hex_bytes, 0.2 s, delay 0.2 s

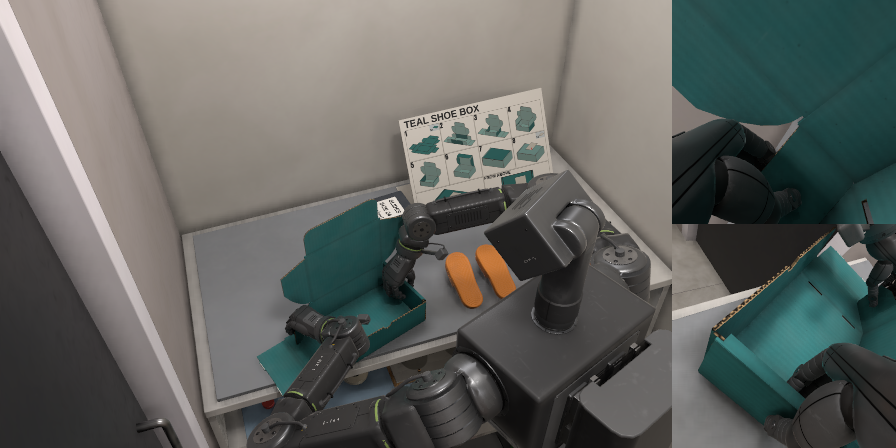R 69 1151 1017, 21 97 14, -81 26 -52, 5, tips 14 35 103, 17 52 104, 3 53 104, -10 53 101, -23 53 91. L -181 1148 924, -35 88 32, 66 47 -58, 0, tips 13 -37 102, 17 -49 103, 3 -44 104, -10 -44 102, -23 -47 92. Base. Camera 1203, -6 67 74, 100 9 0

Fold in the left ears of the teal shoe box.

7F980980B800800800FF7800800800800800800800800800800800800800800800800800800800800800FFF800800800800800800800800800800800800800800800800800800
